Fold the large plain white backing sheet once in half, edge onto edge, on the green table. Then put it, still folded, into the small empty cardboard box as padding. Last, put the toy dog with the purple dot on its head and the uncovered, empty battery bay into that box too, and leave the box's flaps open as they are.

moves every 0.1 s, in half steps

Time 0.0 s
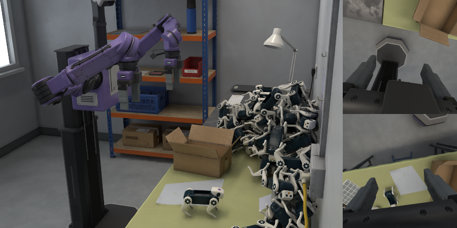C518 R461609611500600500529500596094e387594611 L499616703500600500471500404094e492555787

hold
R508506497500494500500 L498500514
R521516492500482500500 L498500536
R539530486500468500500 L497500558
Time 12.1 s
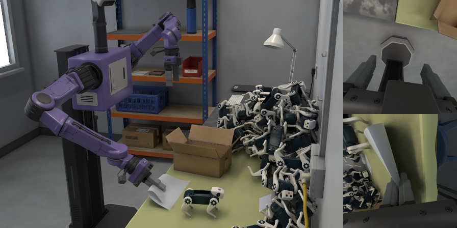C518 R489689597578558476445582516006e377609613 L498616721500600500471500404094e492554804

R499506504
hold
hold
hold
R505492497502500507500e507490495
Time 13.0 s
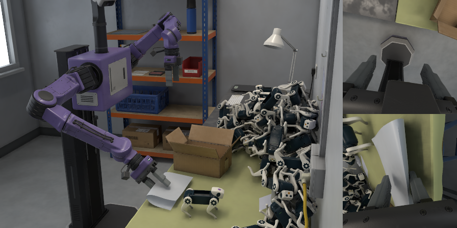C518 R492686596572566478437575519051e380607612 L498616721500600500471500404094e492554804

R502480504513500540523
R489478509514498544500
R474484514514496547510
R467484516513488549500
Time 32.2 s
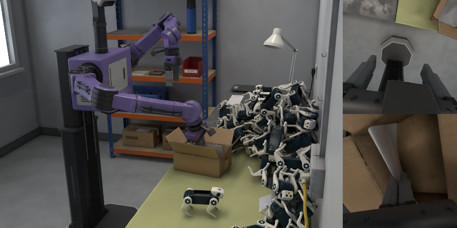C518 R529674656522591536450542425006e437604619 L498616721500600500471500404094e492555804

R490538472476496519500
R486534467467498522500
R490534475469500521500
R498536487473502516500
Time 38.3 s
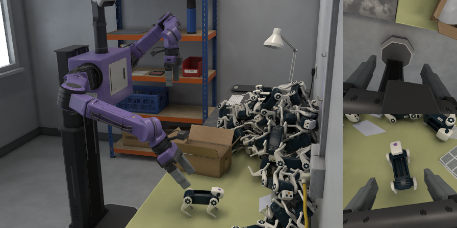C518 R514662564561579489482500402094e408600609 L498616721500600500471500404094e492555804

R527536494500496500486
R539552492
R545560489500496500493
R545558491
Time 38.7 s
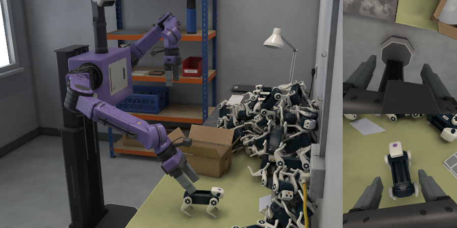C518 R519668563561579491484500401073e416602611 L498616721500600500471500404094e492555804

R542554492500498500495
R536548495
R531542495
R521530497
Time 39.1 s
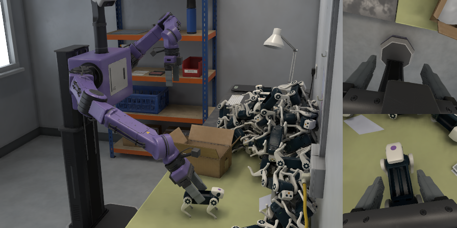C518 R525676562561579491485501401068e427608614 L498616721500600500471500404094e492555804

hold
hold
R500500500498500499472
R500498500
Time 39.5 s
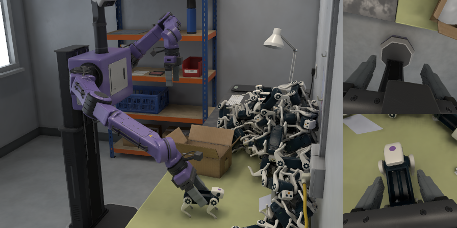C518 R526679562561579491485500401068e430610616 L498616721500600500471500404094e492555804

hold
hold
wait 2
R499496502
R493476502
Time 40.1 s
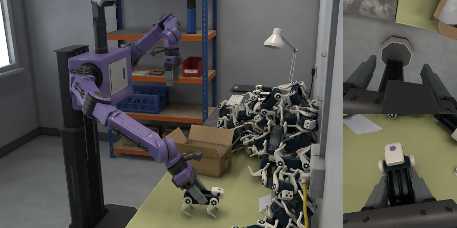C518 R526678562561579491485500401046e429610616 L498616721500600500471500404094e492555804

R485450502
R473420503
R466404505
R468408506
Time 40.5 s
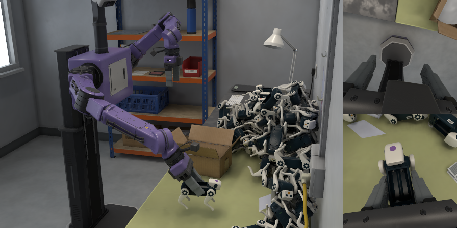C518 R523668562561579491485500401046e422604612 L498616721500600500471500404094e492555804

R472422508
R482450505
hold
hold
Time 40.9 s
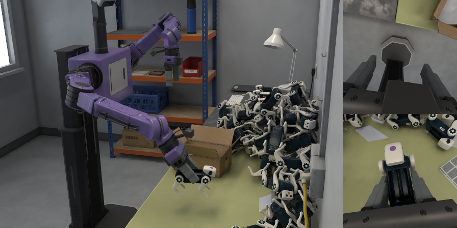C518 R520659563561579491485500401046e416599611 L498616721500600500471500404094e492555804

hold
hold
R505474525
R508450552
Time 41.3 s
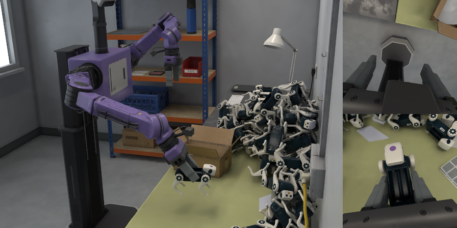C518 R520657564561579491485500401046e415599611 L498616721500600500471500404094e492555804

R512424580
R512412598
R516412612500502500500
R518420622500504500500
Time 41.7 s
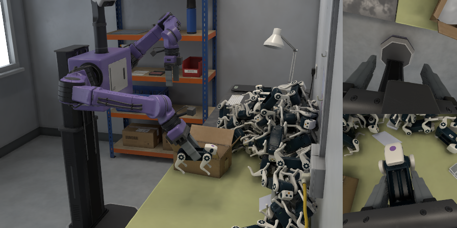C518 R522644580561579490485500401046e409594610 L498616721500600500471500404094e492555804

R520438629500508500500
R521458638500510500500
R521476643502514501500e513484503
R521488646502516501500e527486505
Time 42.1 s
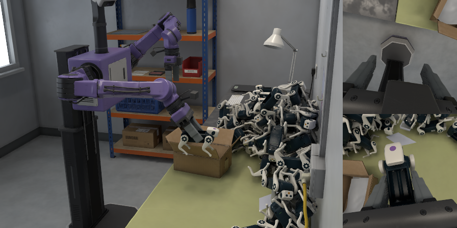C518 R525637601560579487479500402046e408591610 L498616721500600500471500404094e492555804

R521496646500518500500
R521498646501518498500
R521500646501518498500
R521500646501518498500
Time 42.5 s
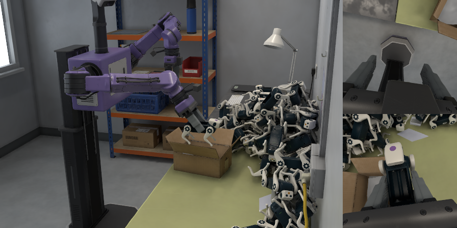C518 R529637624558579481469500405046e415587612 L498616721500600500471500404094e492555804

R521500646500518500500
R520504645500518500500
R519522633500516500500
R515546614500512500500
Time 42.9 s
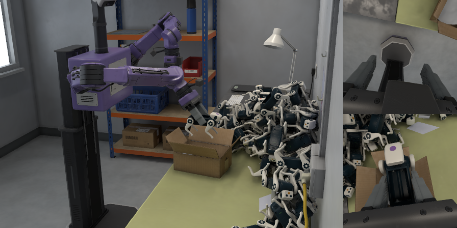C518 R532639646556579475460499408046e428582617 L498616721500600500471500404094e492555804

R511572579500508500500
R506592545
R501606520501502498500
R499610507
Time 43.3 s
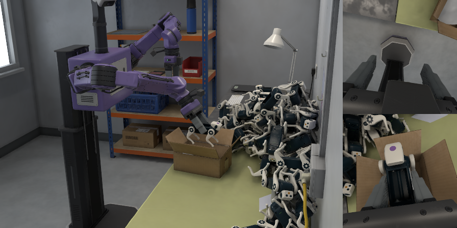C518 R533653654556579473457500410046e437584621 L498616721500600500471500404094e492555804

R497610503
R499604502
R499588502
R500572500
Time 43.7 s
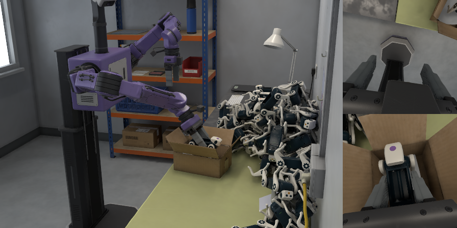C518 R533669654556579474457500410046e441591622 L498616721500600500471500404094e492555804

R497556500
R499546502
R499530502
hold
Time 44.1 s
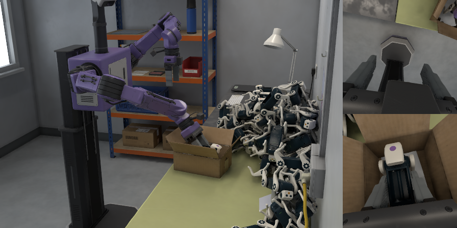C518 R533676654556579474458500409046e443595623 L498616721500600500471500404094e492555804

hold
hold
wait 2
R500500500500500500522
hold
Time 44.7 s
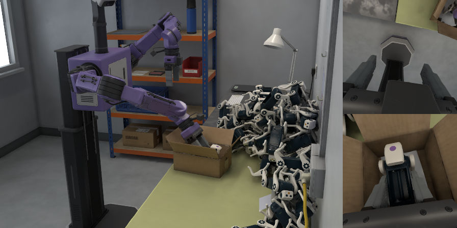C518 R533677654556579474458500409047e443596623 L498616721500600500471500404094e492555804

hold
hold
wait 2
R493492502
R478470510
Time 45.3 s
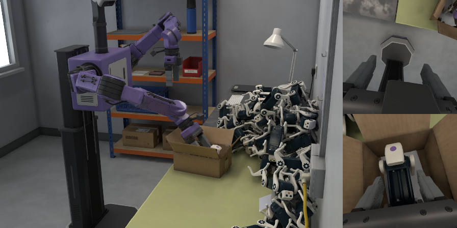C518 R533676654556579474458500409068e443596623 L498616721500600500471500404094e492555804

R464444517500502500505
R453416523
R455398521500500500513
R463384518e458452484
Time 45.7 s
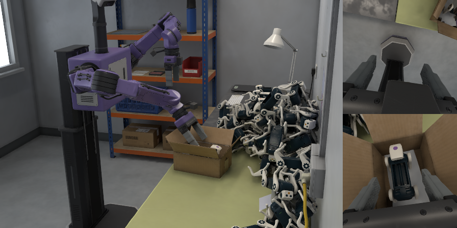C518 R526663657556578474457500410085e438590621 L498616721500600500471500404094e492555804

R475382510499500502508e462454488
R485394508
R490418505
R495448503
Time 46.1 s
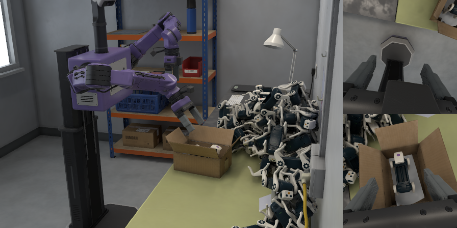C518 R523647659556579473457500410093e433583619 L498616721500600500471500404094e492555804

hold
R500490500
hold
hold
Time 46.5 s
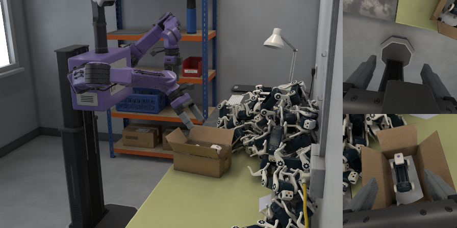C518 R523645659555579473457500410093e432582619 L498616721500600500471500404094e492555804

hold
hold
hold
hold
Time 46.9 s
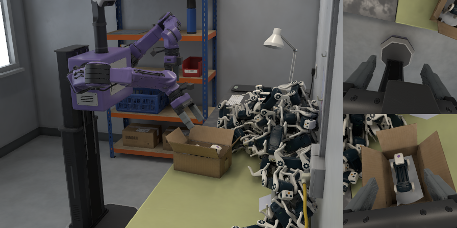C518 R523645659555579473457500410093e432582619 L498616721500600500471500404094e492555804

hold
hold
hold
hold
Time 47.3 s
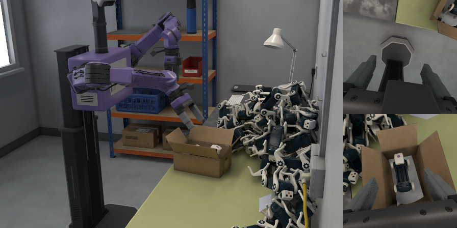C518 R523645659555579473457500410093e432582619 L498616721500600500471500404094e492555804

done
